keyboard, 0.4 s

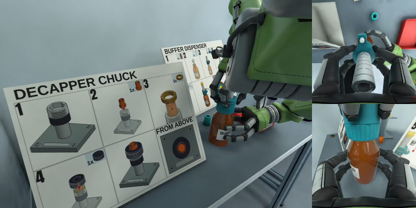R 229 338 505, -97 20 -14, -14 0 99, 61, tips 19 -39 147, 18 38 146, -18 38 146, -18 -39 145. L 227 242 503, 0 100 0, 87 0 49, 35, tips 18 26 146, 18 -26 146, -18 -23 145, -18 23 145. Base. Camera 402, 1 46 89, 100 -3 0

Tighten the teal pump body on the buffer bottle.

R> x14 L> s1 e10 x15
